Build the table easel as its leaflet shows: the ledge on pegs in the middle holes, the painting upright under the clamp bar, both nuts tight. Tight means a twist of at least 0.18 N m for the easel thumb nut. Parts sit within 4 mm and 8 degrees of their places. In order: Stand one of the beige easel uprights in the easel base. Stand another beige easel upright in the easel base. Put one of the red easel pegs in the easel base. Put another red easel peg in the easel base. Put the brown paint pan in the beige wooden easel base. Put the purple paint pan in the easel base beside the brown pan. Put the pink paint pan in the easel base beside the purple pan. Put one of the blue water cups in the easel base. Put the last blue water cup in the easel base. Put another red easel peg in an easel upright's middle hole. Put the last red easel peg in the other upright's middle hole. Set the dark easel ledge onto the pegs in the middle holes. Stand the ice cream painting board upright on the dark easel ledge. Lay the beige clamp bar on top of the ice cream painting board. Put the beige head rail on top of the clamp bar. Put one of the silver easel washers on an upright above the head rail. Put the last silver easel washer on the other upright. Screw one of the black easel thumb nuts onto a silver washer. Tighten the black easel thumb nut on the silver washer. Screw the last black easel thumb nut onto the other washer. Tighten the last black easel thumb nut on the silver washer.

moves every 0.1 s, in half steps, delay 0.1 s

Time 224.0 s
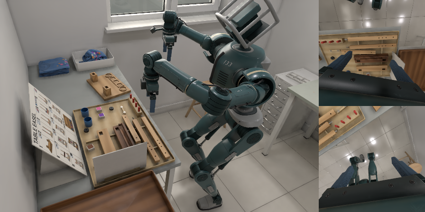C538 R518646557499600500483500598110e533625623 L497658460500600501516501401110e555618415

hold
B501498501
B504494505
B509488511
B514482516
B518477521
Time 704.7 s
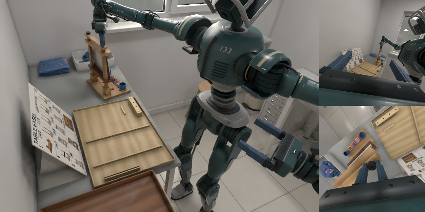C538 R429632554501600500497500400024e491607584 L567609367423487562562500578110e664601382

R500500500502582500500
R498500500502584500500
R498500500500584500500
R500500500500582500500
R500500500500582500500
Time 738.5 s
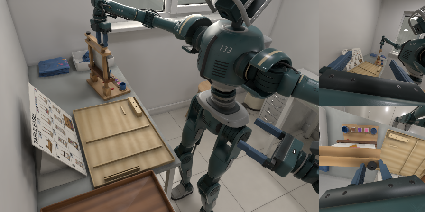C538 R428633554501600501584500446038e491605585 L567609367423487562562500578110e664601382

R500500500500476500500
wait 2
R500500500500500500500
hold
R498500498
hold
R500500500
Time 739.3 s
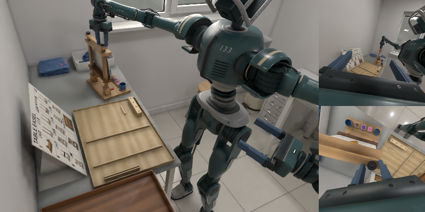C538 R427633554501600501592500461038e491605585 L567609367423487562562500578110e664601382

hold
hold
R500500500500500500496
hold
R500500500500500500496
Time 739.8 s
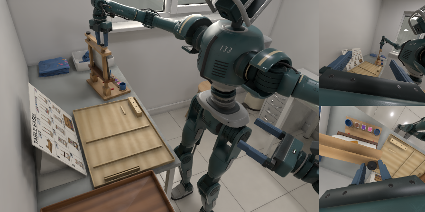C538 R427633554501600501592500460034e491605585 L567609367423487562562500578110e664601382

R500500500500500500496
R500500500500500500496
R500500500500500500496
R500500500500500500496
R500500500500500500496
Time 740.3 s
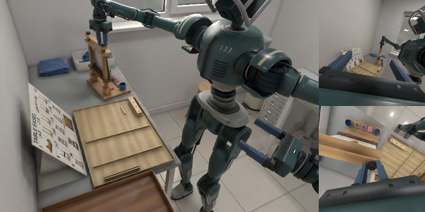C538 R427633554501600501592499460025e491605585 L567609367423487562562500578110e664601382

R500500500500500500496
hold
R500500500500500500496
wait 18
R500500500500518500500
R500500500500550500500
R500500500500574500500
R500500500500582500500
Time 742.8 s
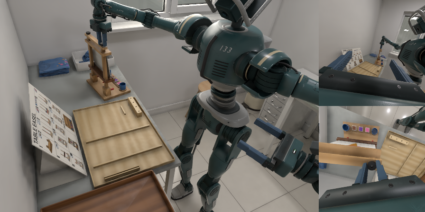C538 R428633554501600501576499435024e491605585 L567609367423487562562500578110e664601382

R500500500500582500500
R500500500500582500500
R500500500500582500506
R500500500500584500500
R498500500502584500500
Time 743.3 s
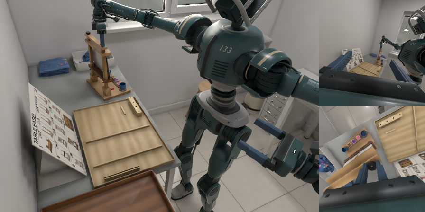C538 R429633554501600499512499401025e491605585 L567609367423487562562500578110e664601382

R498500502502572500500
R500500502500550500500
R502500502500534500500
R500500500500528500500
R500500500500528500500
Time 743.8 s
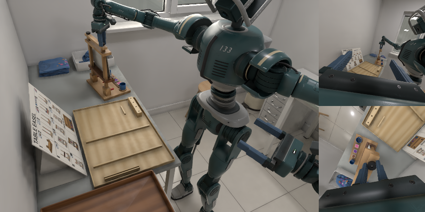C538 R429633554501600499468500405024e491605584 L568609367423487562562500578110e664601382

R498500500500528500500
R500500502500528500500
R500500500500528500500
R500500500502528500500
R500500500502540500500
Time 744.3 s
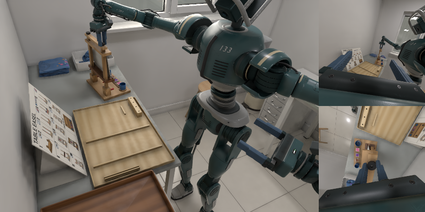C538 R429633554501600499447500415024e491605584 L567609367423487562562500578110e664601382

R500500500500560500500
R500500500500576500500
R500500500500582500500
R500500500500584500500
R500500500500584500500
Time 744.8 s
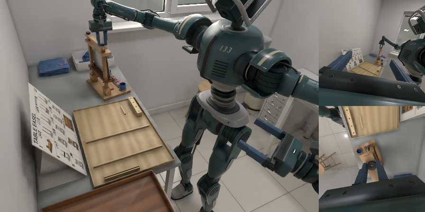C538 R430633554500600499408500460025e491606584 L567609367423487562562500578110e664601382

R500500500500570498500
R500500500500548498500
R500500500500534500500
R500500500500530500500
R500500500500528500500
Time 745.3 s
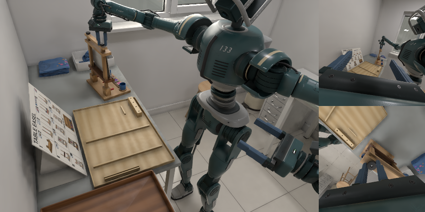C538 R430633553500600499400500508025e491606584 L567609367423487562562500578110e664601382

R500500500500528500500
R500500500500528500500
R500500500500528500500
R500500500500528500500
R500500500500520500500
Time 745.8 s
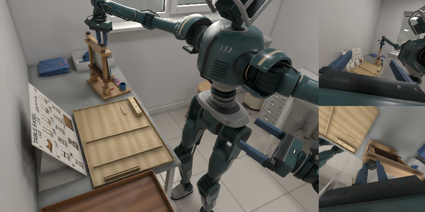C538 R430633553500600499406500533024e491606584 L567609367423487562562500578110e664601382

R500500502500510500500
hold
hold
R500500500500500500515
hold
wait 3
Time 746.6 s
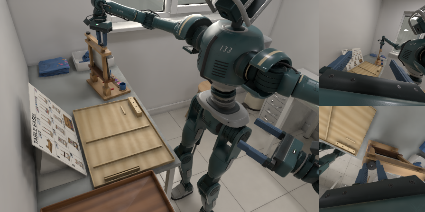C538 R430633553500600499408500539024e491606584 L567609367423487562562500578110e664601382

hold
hold
hold
hold
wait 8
R500500500500486500500
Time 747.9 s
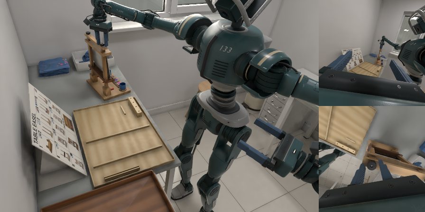C538 R430633553500600499408500539039e491606584 L567609367423487562562500578110e664601382

R500500500500462500500
R500500500500442500500
R500500500500436500500
R500500500500436500500
R500500500500438500500
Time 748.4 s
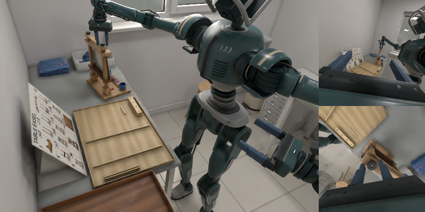C538 R430633553500600499400500492039e491606584 L567609367423487562562500578110e664601382

R500500500500436500500
R500500500500436500500
R500500500500436500500
R500500500500436500500
R500500500500436500500
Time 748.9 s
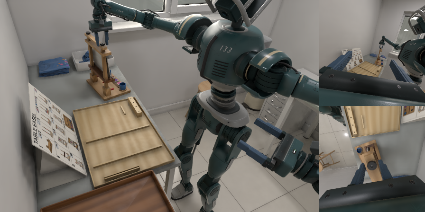C538 R430633554501600499421500439039e491606584 L567609367423487562562500578110e664601382

R500500500500436500500
R500500502498436500500
R500500502498436500500
R500500502500438500500
R500500500500438500500
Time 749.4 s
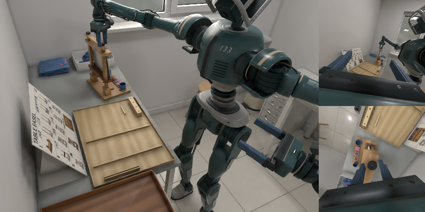C538 R429633555502600499467500406039e491606584 L567609367423487562562500578110e664601382

R500500498500436500500
R500500500500436500500
R500500500500436500500
R500500500500436500500
R500500500500436500500
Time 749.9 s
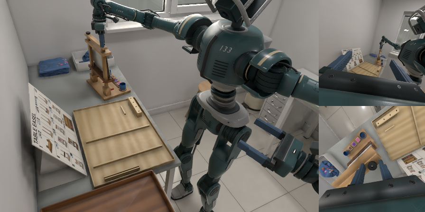C538 R428633555502600500525500403039e491606584 L567609367423487562562500578110e664601382

R500500500500436500500
R500500500498436500500
R500500500498438500500
R500500500500438500500
R500500500500436500500
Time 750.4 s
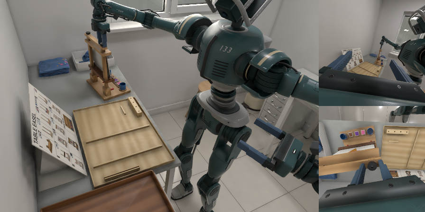C538 R428633554502600501574499432039e491605584 L567609367423487562562500578110e664601382

R500500500500436500500
R500500500500450500500
hold
R500500498500494500500
hold
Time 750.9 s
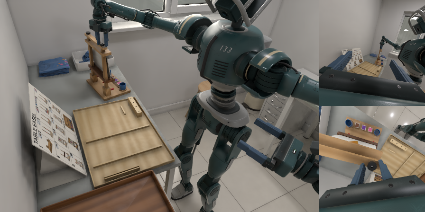C538 R427633554501600502592499461039e491605584 L567609367423487562562500578110e664601382

R500500500
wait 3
R500500500500500500496
hold
R500500500500500500496
hold
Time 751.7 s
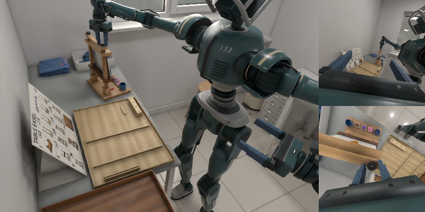C538 R427633554501600501592499461031e491605584 L567609367423487562562500578110e664601382

R500500500500500500496
hold
R500500500500500500496
hold
R500500500500500500496
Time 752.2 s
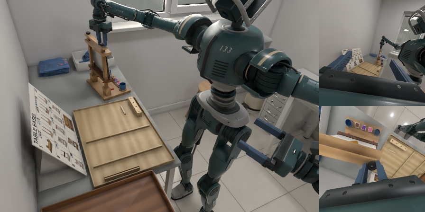C538 R427633554501600501592499461024e491605584 L567609367423487562562500578110e664601382

hold
hold
hold
R500500500500500500506
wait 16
R500500500500518500500
R500500500500550500500
R500500500500574500500
R500500500500570500500
R500500500500550500500
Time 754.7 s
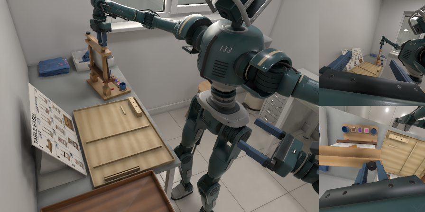C538 R428633554502600501572499431025e491606584 L567609367423487562562500578110e664601382

R500500500500534500500
R500500500500528500500
R498500500500528500500
R498500500500528500500
R500500502500528500500
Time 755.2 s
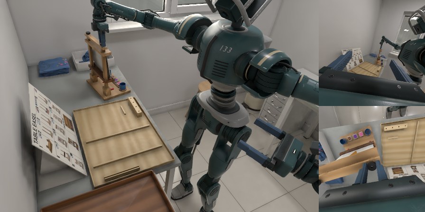C538 R428633554502600500548499412024e491606584 L567609367423487562562500578110e664601382

R500500502500528500500
R500500502500528500500
R500500500500490500500
hold
hold
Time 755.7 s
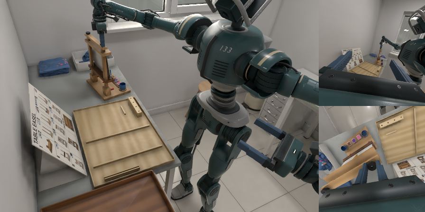C538 R428633554502600500536499407025e491606584 L567609367423487562562500578110e664601382

hold
hold
R500500500500500500515
R500500500500500500514
hold
hold
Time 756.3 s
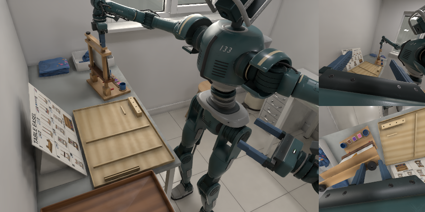C538 R428633554502600500541499409038e491606584 L567609367423487562562500578110e664601382

hold
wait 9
R500500500500486500500
R500500500500462500500
R500500500500444500500
R500500500500436500500
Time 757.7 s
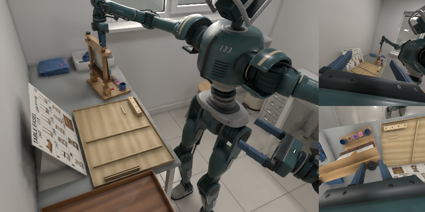C538 R428633554502600500561499421038e491606584 L567609367423487562562500578110e664601382

R498500500500436500500
R498500500500436500500
R500500500500450500500
R500500500500474500500
hold
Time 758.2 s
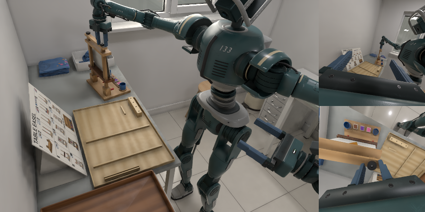C538 R427633554502600501590499456038e491606584 L567609367423487562562500578110e664601382

hold
hold
R502500502
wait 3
R500500500500500500462
hold
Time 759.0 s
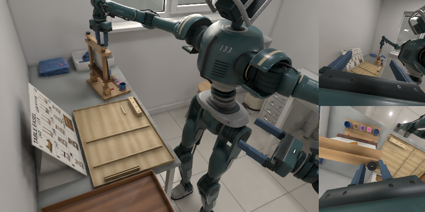C538 R428633554502600501590499456038e491605584 L567609367423487562562500578110e664601382

hold
hold
hold
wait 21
R500500500500506500500
R500500500500514500500
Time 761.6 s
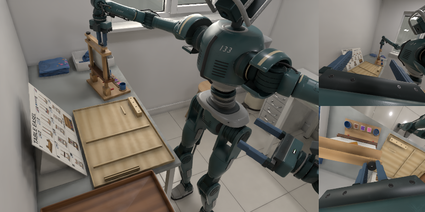C538 R428633554502600501590499456023e491605584 L567609367423487562562500578110e664601382

R500500500500522500500
R500500500500520500500
R500500500500500500500
hold
hold
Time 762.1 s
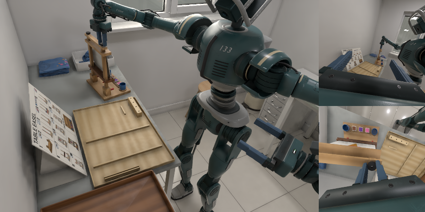C538 R428633554502600501585499448023e491606584 L567609367423487562562500578110e664601382

hold
hold
R500500500500498500515
hold
hold
hold
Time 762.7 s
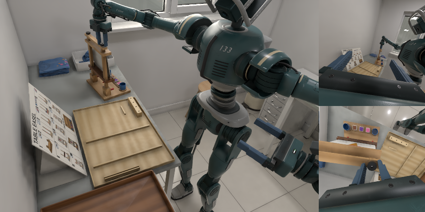C538 R428633554502600501586499450038e491606584 L567609367423487562562500578110e664601382

hold
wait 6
R500480500500500500503
R504460498500500500512e492482496
R520452488e504468508
R540458480500500500509
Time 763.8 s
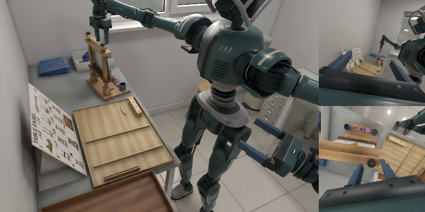C538 R429626553502600501586499450050e491602584 L567609367422487562562500578110e664601382

R560478470
R572496460500500500509
R578506456
R578508456500502498507
R578510456
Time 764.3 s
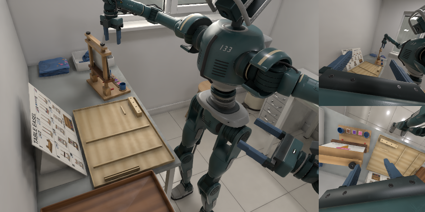C538 R448624543501600502586500449074e498599590 L567609367423487562562500578110e664601382

R578512454498500498506
R576516452
R574518452498500500505
R566516460
R556512468
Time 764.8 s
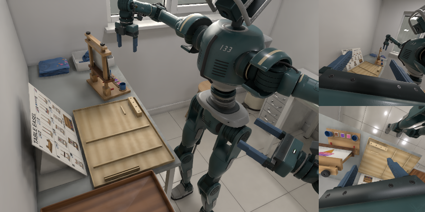C538 R467628532501600501586500449085e502597594 L567609367423487562562500578110e664601382

R542508476
R530506482
R516504490
R506502496500500498505
hold
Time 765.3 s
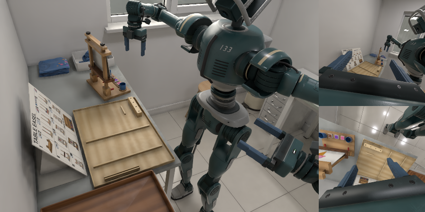C538 R474630528501600501586499449085e502597594 L567609367423487562562500578110e664601382

hold
R500500500500500500497
hold
hold
hold
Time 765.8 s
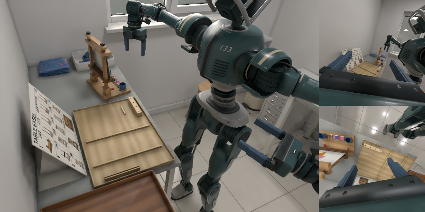C538 R474630528502600501586499449087e502597593 L567609367423487562562500578110e664601382

hold
hold
hold
hold
hold
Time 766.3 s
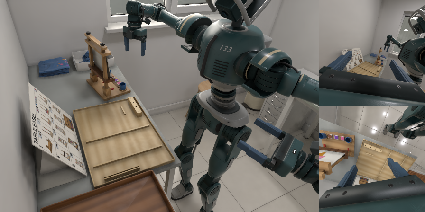C538 R474630528502600501586499449087e502597593 L567609367423487562562500578110e664601382

done
